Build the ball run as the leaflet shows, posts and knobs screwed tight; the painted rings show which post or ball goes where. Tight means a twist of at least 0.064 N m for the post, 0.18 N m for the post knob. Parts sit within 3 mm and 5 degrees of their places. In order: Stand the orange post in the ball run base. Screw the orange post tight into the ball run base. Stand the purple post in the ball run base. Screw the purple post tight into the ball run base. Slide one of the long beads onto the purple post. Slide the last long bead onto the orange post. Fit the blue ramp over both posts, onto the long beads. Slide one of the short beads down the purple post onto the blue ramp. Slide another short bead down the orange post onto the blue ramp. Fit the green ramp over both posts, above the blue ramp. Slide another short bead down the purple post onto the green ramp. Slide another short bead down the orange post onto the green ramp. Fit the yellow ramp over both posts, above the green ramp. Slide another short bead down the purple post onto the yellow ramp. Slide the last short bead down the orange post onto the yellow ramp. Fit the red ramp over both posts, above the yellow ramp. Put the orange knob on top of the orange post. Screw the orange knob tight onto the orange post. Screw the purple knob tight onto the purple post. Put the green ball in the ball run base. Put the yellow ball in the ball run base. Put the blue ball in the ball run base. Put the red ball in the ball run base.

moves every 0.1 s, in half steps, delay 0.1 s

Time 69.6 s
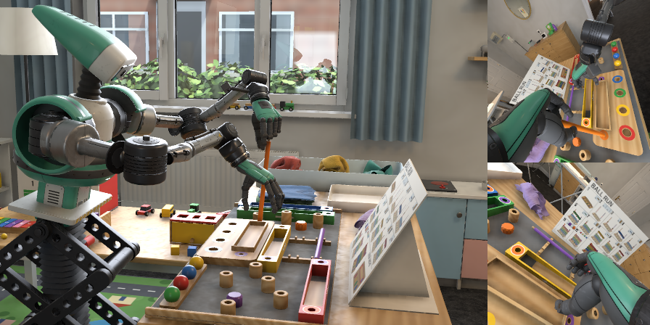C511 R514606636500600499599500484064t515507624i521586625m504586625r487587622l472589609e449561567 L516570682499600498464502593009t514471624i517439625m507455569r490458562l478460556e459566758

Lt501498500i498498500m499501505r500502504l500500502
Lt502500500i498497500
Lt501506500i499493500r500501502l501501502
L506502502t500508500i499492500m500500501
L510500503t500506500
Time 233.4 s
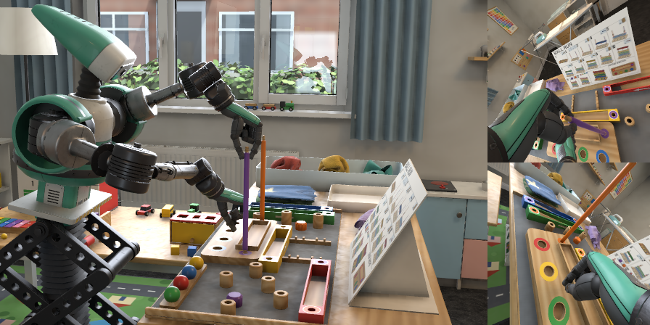C511 R495626653512599508580486559000t508543623i517547624m507543574r490540566l479539560e442564558 L504566616500600500404500472002t515466624i516442625m507455563r490457556l478459551e468524697

hold
Lt502488497i502512496
hold
Lt502488496
Li502513495
Lt501488496
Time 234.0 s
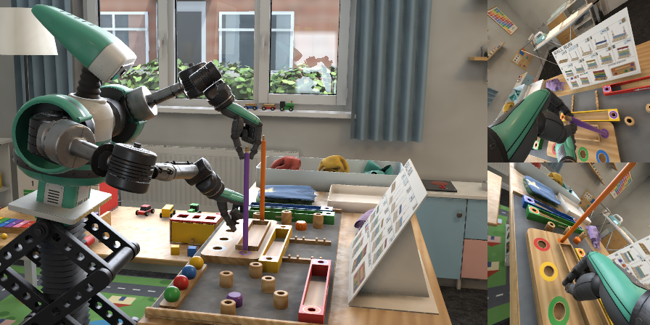C511 R495626653512599508580486559000t508543623i517547624m507543574r490540566l479539560e442564558 L504566616500600500404500472002t515466624i516442625m507455563r490457556l478459551e468524697

hold
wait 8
R502510501
R502518501
R502520501
R502516501
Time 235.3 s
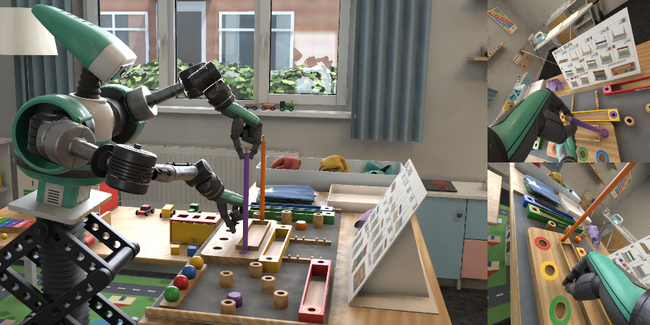C511 R495627653512599508580486559000t508543623i517547624m507543574r490540566l479539560e442565558 L504566616500600500404500472002t515466624i516443625m507455563r490457556l478459551e468524697

R502512501
R502510501
hold
R504510501
hold
hold
